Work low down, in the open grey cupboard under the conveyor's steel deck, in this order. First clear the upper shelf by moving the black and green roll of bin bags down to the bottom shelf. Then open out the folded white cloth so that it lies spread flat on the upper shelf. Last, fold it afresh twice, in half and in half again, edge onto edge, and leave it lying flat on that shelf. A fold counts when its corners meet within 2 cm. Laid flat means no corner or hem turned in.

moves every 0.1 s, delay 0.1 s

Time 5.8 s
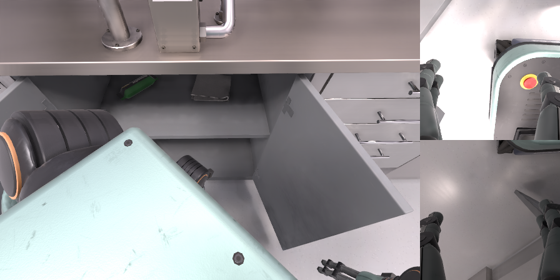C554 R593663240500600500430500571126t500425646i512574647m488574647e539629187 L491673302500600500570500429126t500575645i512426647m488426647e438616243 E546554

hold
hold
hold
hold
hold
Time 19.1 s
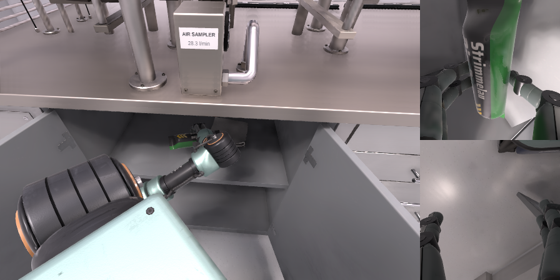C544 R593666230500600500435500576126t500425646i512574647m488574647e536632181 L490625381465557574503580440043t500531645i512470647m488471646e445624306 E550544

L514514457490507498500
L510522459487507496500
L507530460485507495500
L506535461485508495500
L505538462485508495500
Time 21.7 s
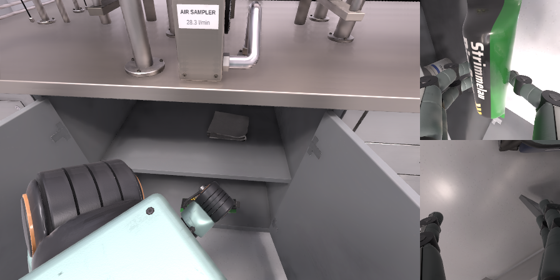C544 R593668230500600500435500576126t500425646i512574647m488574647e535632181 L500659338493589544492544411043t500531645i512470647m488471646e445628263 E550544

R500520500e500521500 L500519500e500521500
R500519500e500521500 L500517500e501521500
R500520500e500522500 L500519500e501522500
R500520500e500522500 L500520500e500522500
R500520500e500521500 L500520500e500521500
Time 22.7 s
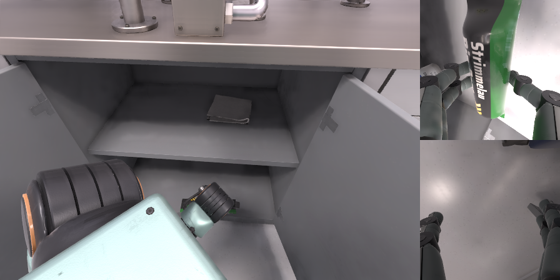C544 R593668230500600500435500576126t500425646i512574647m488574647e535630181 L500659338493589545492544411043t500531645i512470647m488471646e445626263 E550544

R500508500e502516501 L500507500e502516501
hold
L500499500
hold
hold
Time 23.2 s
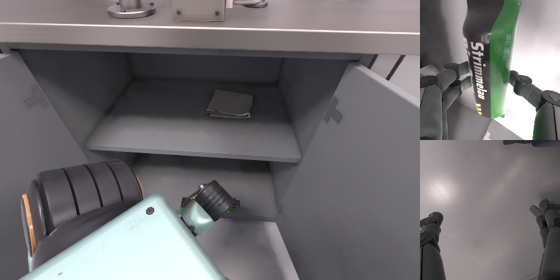C544 R593666230500600500435500576126t500425646i512574647m488574647e536632182 L500657338493589545492544411043t500531645i512470647m488471646e445628263 E550544

hold
L505514515501500500500
L509528529501501501500
L510530532501501501500
L508523525
L507521522501500500500
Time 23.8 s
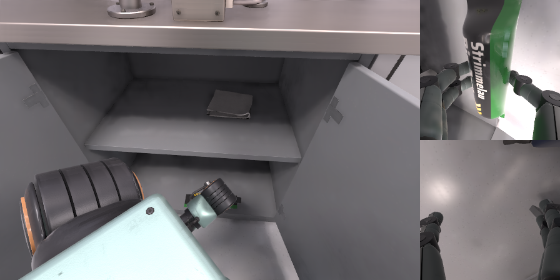C544 R593666230500600500435500576126t500425646i512574647m488574647e536632182 L503666346492589545491545411043t500531645i512470647m488471646e444629274 E550544

L507521523
L508524528501502501500
L508526534501503502500
L508526535500504504500
L506522532500504505500
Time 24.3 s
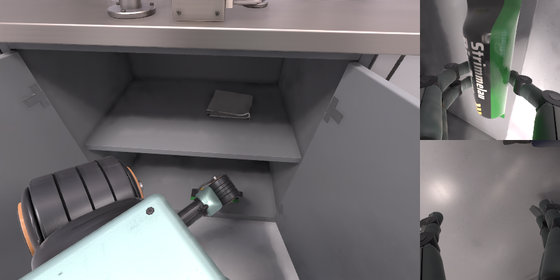C544 R593666230500600500435500576126t500425646i512574647m488574647e536632182 L507681363491588547487545412043t500531645i512470647m488471646e450630288 E550544

L504520524500503503500
L503519517
L502518511500501500500
L501515507
L500508502
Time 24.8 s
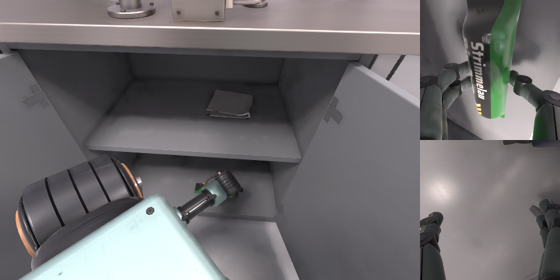C544 R593666230500600500435500576126t500425646i512574647m488574647e536632182 L509691373489588546482544412043t500531645i512470647m488471646e455630294 E550544

hold
L500498500
hold
L500499500t500481495i500515496m500514496
Lt500493499i500505499m500505499
Lt500501500i500499500m500499500
Lt500502500i500498500m500498500
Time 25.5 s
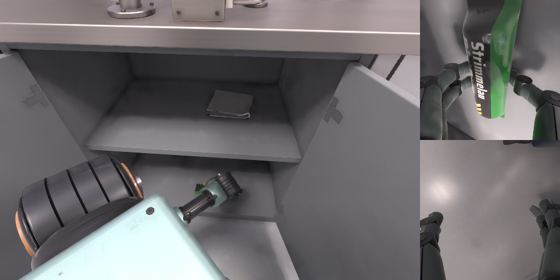C544 R593666230500600500435500576126t500425646i512574647m488574647e536632181 L509694373489588546482544412045t500532646i512470647m488471647e456630294 E550544

Lt500503500i500497500m500497500
Lt500504500i500496500m500496500
Lt500512500i500488500m500488500
Lt500514500i500487500m500486500
Lt500515500i500490500m500489500
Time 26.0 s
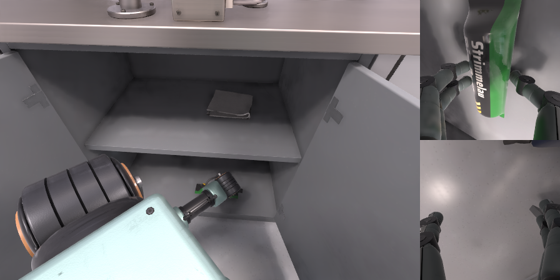C544 R593666230500600500435500576126t500425646i512574647m488574647e536632182 L509693374490588547482544412059t500538646i512462647m488463647e456630295 E550544

Lt500513500
Lt500513499
Lt500513499
hold
Lt500512500
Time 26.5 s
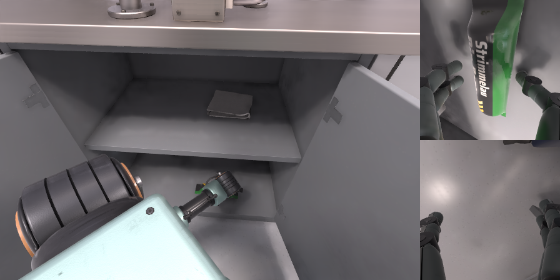C544 R593666231500600500435500576126t500425646i512574647m488574647e536632182 L509692374490588547482545412073t500545645i512455647m488455647e456630295 E550544

hold
hold
L499497494500495494500
L500489489501491488500t500511499
L501484489502489484500
L502480489501488484500t500495500
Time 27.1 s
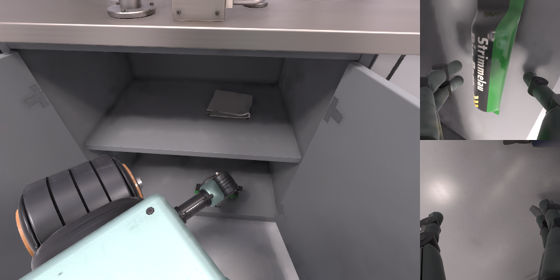C544 R593666230500600500435500576126t500425646i512574647m488574647e536632182 L509689371495588547494546412084t500556645i512455647m488455647e453630294 E550544

L504477486498489485500t500491501
L507472482495489487500t500491501
L509466477491490489500
L512460473488491490500t500497500
L513459471486491490500
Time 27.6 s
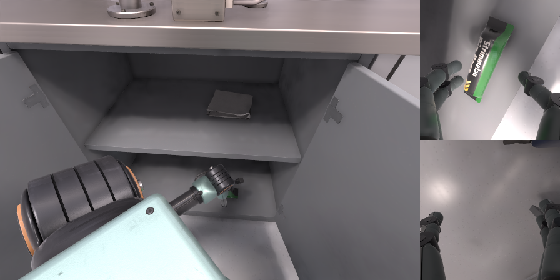C544 R593666230500600500435500576126t500425646i512574647m488574647e536632182 L513675362508591540522537410076t500548646i512455647m488455647e444628293 E550544

L514459471486491490500
L514458470485491490500
L514458470485491490500
L513458471485491490500
L513456471485491490500
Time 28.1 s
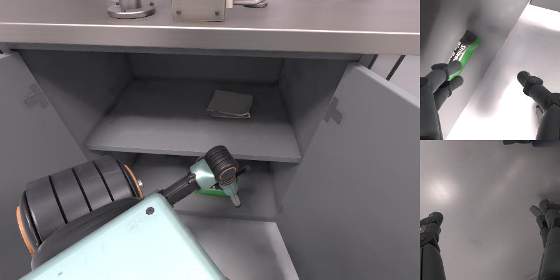C544 R593666230500600500435500576126t500425646i512574647m488574647e536632182 L520655346521596518541508409075t500547645i512455647m488455647e442625301 E550544

L513455476485492490500
L512453481486492491500
L511452488490493493500
L510451493494495495500
L508451501497497497500
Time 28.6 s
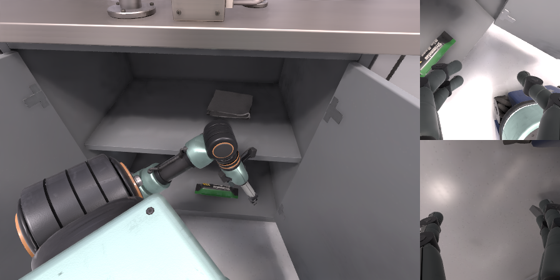C544 R593666230500600500435500576126t500425646i512574647m488574647e536632182 L527631336534594502553483417075t500547645i512455647m488455647e440618317 E550544

L506452507498497498500
L504456513499496498500
L502462518500495497500
L500469522504492497500
L499475526509488497500
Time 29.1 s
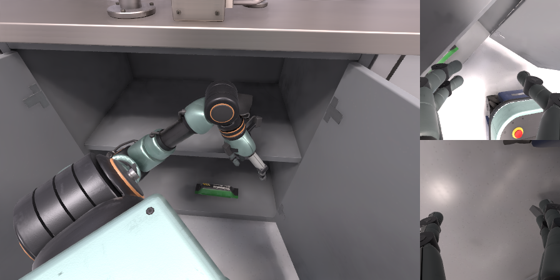C544 R593666230500600500435500576126t500425646i512574647m488574647e536632182 L529608343538592505560480422075t500547645i512455647m488455647e444603337 E550544

L497482529512485497500
L495487532512485497500
L494491534513485497500
L494493533512485497500
L494493533513485497500
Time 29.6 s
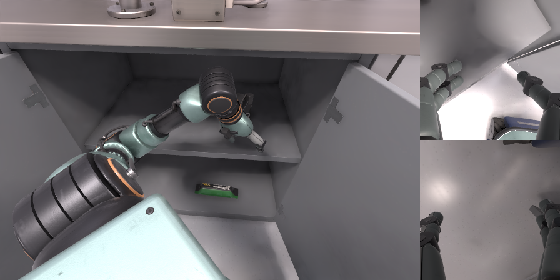C544 R593666230500600500435500576126t500425646i512574647m488574647e536632181 L527602358538587532576491436075t500547645i512455647m488455647e441597341 E550544

L494492534513485497500
L494492535512485497500
L493492537512485497500
L494492539513485497500
L494493540512485498500
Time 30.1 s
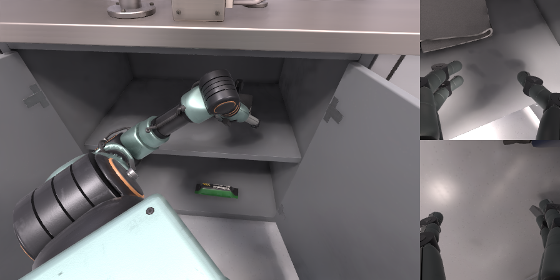C544 R593666230500600500435500576126t500425646i512574647m488574647e536632181 L524598378530576558590498457075t500547645i512455647m488455647e441598340 E550544

L494493540509489498500
L494492541507493499500
L494490545505496499500
L495491546504498499500
L496493531
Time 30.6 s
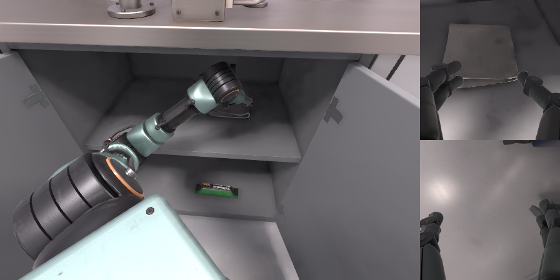C544 R593666230500600500435500576126t500425646i512574647m488574647e536632181 L520594403522566572596500471075t500547645i512455647m488455647e443597342 E550544

hold
hold
hold
hold
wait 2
L501499498
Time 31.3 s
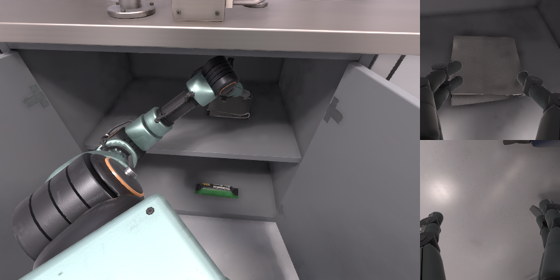C544 R593666230500600500435500576126t500425646i512574647m488574647e536632181 L520593406522565572596500471075t500547645i512455647m488455647e443596342 E550544

hold
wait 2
R500499500 L500499500
R500496500e500497500 Le500499498
R500492500e500492500 Le499496497
R500488500e500488500 L499500499e497493495
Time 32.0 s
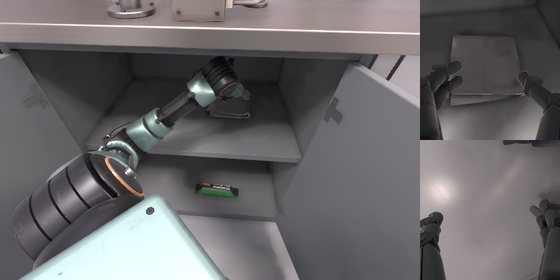C544 R593666230500600500435500576126t500425646i512574647m488574647e536632181 L520593406522566572596500471075t500547645i512455647m488455647e444596342 E550544

R500485499e500485500 L499500499e496491494
R500482499e500482499 Le495489492
R500480500e500479500 Le496487492
R500480500e500479500 Le496488491
R500480500e500480500 Le498488491
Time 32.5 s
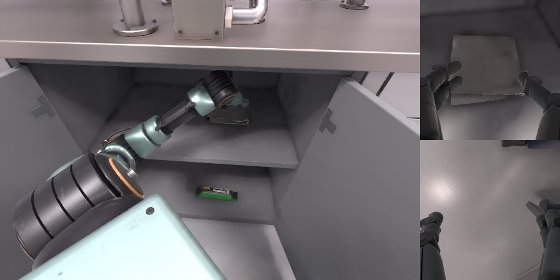C544 R593666230500600500435500576126t500425646i512574647m488574647e536630182 L520603406522565572596500471075t500547645i512455647m488455647e441599338 E550544

R500481499e502488501 Le499494495
R500482500e501484501 Le499491493
R500483500e499477499 Le499487491
R499488499e498481499 L500499499e500490491
R499492499e499489499 L500499499e501495495
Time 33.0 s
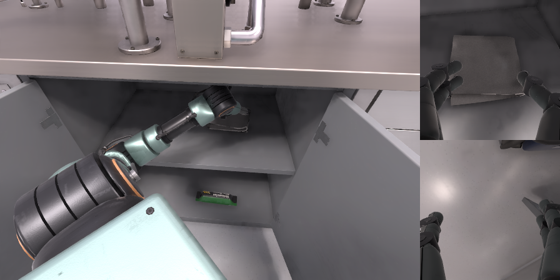C544 R593665230500600500435500576126t500425646i512574647m488574647e536632182 L520611406522566572596500471075t500547645i512455647m488455647e440603335 E550544

R500495500e500495500 Le501497498
hold
hold
L500506510494497504500i500501500m500502500
L500513520488494507500t500496500i500504500m500505500
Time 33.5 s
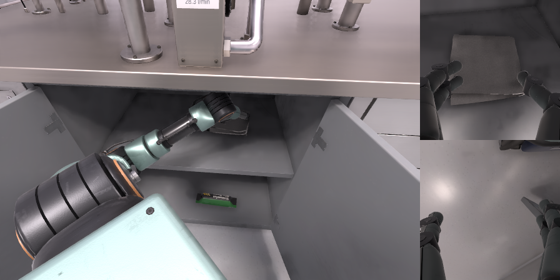C544 R593666230500600500435500576126t500425646i512574647m488574647e535632181 L520614406522566572596500471075t500547645i512455647m488455647e440604334 E550544

L502517523485493508500
L501517521486493508500t500495500i500505500m500505500
L501517517488495506500t500495500i500505500m500504500
L501516512492497504500t500494500m500504500
L500515509495498503500t500498500m500502500
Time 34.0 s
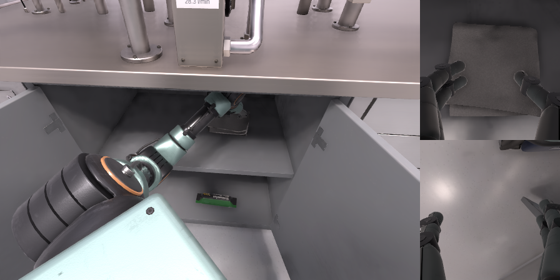C544 R593666230500600500435500576126t500425646i512574647m488574647e535632181 L520624417505583555598507481063t500541645i512460647m488461647e463607337 E550544

L501514507496499502500t500494499i500505499m500505499
L500508504497500501500t500501500i500501500m500499500
L500502501t500501500m500499500
Li500498500
Lt500502500
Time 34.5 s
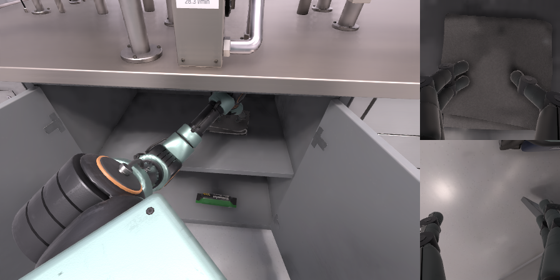C544 R593666230500600500435500576126t500425646i512574647m488574647e535632181 L520629419502586550598508481058t500538645i512463647m488463646e467607338 E550544

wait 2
L496499487500499500500t500502501m500498501
L492499475500498500500
L490499468500498500500m500498500
L490499469500498500500
L490500469500498500500
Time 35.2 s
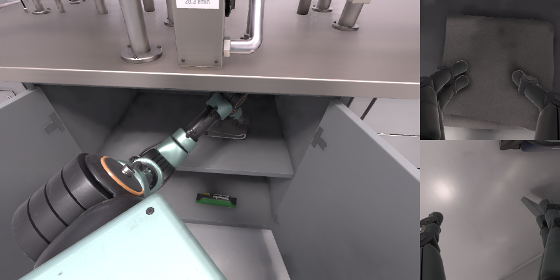C544 R593666230500600500435500576126t500425646i512574647m488574647e535632181 L517629409501586551598508484061t500540646i512462647m488462647e458610334 E550544

L490500470500498500500
L490499470499498500500
L490499470499498500500
L491500470500498500500t500500499
L490500469500498500500
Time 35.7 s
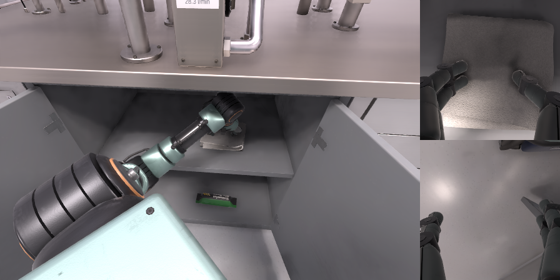C544 R593666230500600500435500576126t500425646i512574647m488574647e535632182 L513629396500586551599508487061t500540646i512462647m488462647e450611331 E550544

L490499469499497500500
L491499471m500499500
L492499475500498500500
L493499480
L495500484
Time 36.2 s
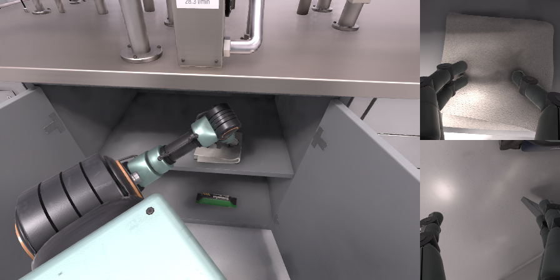C544 R593666230500600500435500576126t500425646i512574647m488574647e535632182 L508629381498586551599508491061t500539645i512462647m488461646e442612326 E550544

L496500486499499501500
L497499491t500500501m500500501
hold
hold
hold
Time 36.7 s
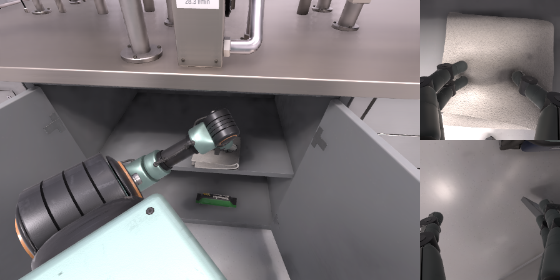C544 R593666230500600500435500576126t500425646i512574647m488574647e535632182 L506629375497586550599508492060t500539646i512462647m488462647e440613324 E550544

L499500494
L499500489m500500499
L499499490
hold
hold
hold
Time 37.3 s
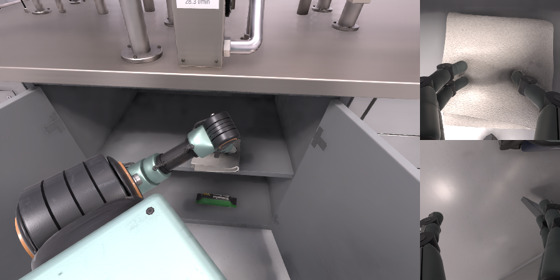C544 R593666230500600500435500576126t500425646i512574647m488574647e535632182 L506629372497586550599508492060t500539646i512462647m488462646e440614323 E550544

Lt500501499
L500497500501500499500t500496499i500504500m500504500
L500487499506500499500t500489500i500511500m500511500
L500478499511501499500t500491499i500507499m500507499
L500480500515504502500t500482496i500514498m500514498
L500489501516507505500t500475492i500519495m500519495
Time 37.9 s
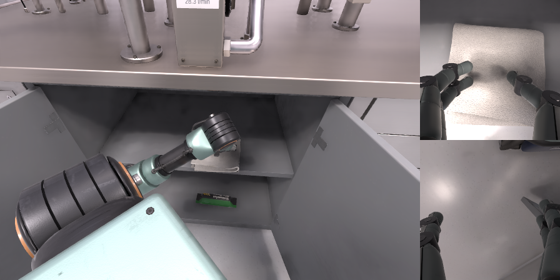C544 R593666230500600500435500576126t500425646i512574647m488574647e535632182 L506623372499581559599508491044t500530645i512470646m488470646e440615322 E550544

L500495501516507507500t500500501i500501501m500501501
L499497502517507508500i500496502m500496502
L498497502517508509500
L498497502515507508500
L499498501509504504500
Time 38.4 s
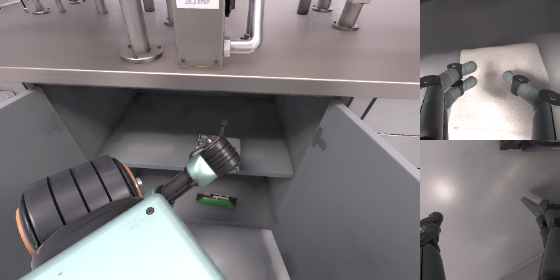C544 R593666230500600500435500576126t500425646i512574647m488574647e535632182 L506620374499559581595527482036t500527645i512474647m488474646e444626300 E550544

L500499500
hold
hold
L499499500504502502500
L499499501507503503500
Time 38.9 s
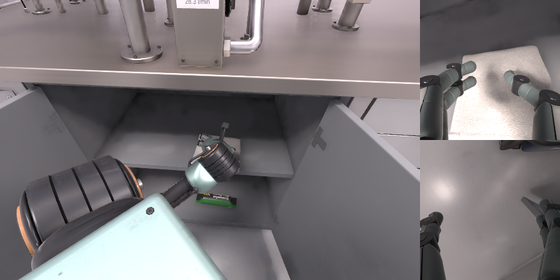C544 R593666230500600500435500576126t500425646i512574647m488574647e535632182 L506620374499556583594529482037t500528645i512474647m488474646e444627298 E550544

L500499501509504504500
L500498501510505504500
L499498500512506505500
L498498500515507507500
L497498496516507509500
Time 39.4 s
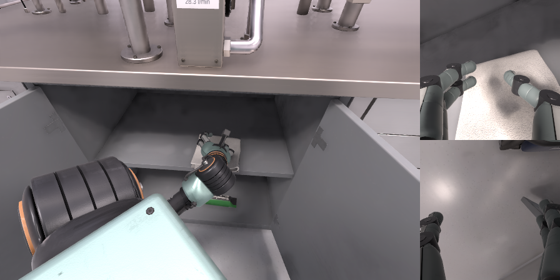C544 R593666231500600500435500576126t500425646i512574647m488574647e535632182 L506620375503540592590540480037t500528645i512474647m488474646e441627288 E550544

L496498491515508510500
L495499485513508512500
L494500480512508513500
L493500476511507514500
L492500473511507515500
